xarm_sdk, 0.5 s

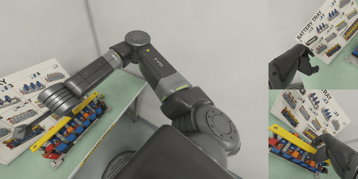R 413 21 130, 1 -5 -100, 97 26 0, 20, tips 16 30 124, 24 65 125, 7 65 125, -10 43 56, -22 42 51. L 437 321 213, -1 0 -100, -100 4 1, 24, tips 15 -19 124, 15 -74 125, 6 -43 74, -10 -40 66, -21 -39 59. Base. Head -42 45. Camera 85 -52 531, 48 -47 -74, -67 -74 5
right.set_servo_cartesian([412.5, 21.2, 130.3, 180.0, 3.1, 105.0])
right.set_gripper_position(180)
right.move_thumb(15.9, 29.7, 124.2)
right.move_index(24.3, 64.9, 125.2)
right.move_middle(7.2, 65.2, 125.1)
right.move_ring(-10.1, 43.2, 55.7)
right.move_little(-21.8, 41.6, 51.1)
left.set_servo_cartesian([436.5, 320.6, 212.8, 179.7, -0.2, -92.3])
left.set_gripper_position(217)
left.move_thumb(15.3, -19.3, 123.9)
left.move_index(15.4, -74.2, 125.1)
left.move_middle(6.3, -43.4, 73.8)
left.move_ring(-9.6, -40.3, 65.6)
left.move_little(-21.0, -39.0, 59.3)
base.move(0.0, 0.0, 0.0)
head.move(-41.9, 45.1)

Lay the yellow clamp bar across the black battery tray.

right.set_servo_cartesian([411.3, 19.7, 125.2, 180.2, 1.0, 105.2])
right.set_gripper_position(45)
right.move_thumb(19.4, 55.0, 115.1)
right.move_index(22.1, 51.8, 121.1)
right.move_middle(6.1, 52.5, 120.1)
right.move_ring(-10.0, 42.8, 55.8)
right.move_little(-21.1, 40.8, 51.8)
left.set_servo_cartesian([436.6, 320.5, 212.6, 179.7, -0.2, -92.4])
left.set_gripper_position(215)
left.move_thumb(15.4, -20.1, 123.9)
left.move_index(15.3, -73.9, 125.0)
left.move_middle(6.2, -43.5, 73.8)
left.move_ring(-9.7, -40.6, 64.7)
left.move_little(-20.7, -39.3, 59.4)
base.move(0.2, 0.0, 0.0)
head.move(-41.8, 45.1)
